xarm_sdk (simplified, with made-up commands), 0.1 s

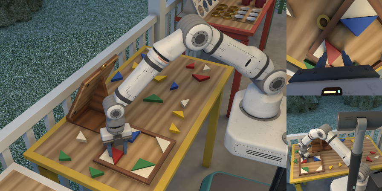R 550 362 34, -1 0 -100, -79 -61 0, 47. Base. Camera 142 1140 960, 29 -75 -60, -94 -35 -1
arm.set_servo_cartesian([550.1, 361.6, 34.4, 179.8, 0.2, -52.4])
arm.set_gripper_position(366)
base.move(0.0, 0.0, 0.0)

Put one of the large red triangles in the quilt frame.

arm.set_servo_cartesian([551.2, 362.1, 34.1, 179.8, 0.2, -52.4])
arm.set_gripper_position(490)
base.move(0.1, 0.0, 0.0)
